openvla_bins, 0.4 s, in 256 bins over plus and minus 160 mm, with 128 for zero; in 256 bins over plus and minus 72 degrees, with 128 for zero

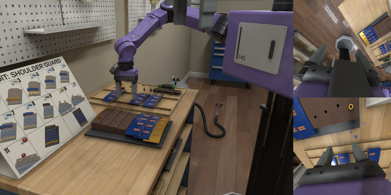R -90 -10 1061, 0 93 36, -95 -12 30, 62. L 95 -162 497, -1 93 36, -36 -34 87, 94. Base. Camera 462, 1 -93 -36

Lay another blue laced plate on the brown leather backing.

106 113 178 128 129 129 168 128 128 128 128 128 128 255 128 128 128
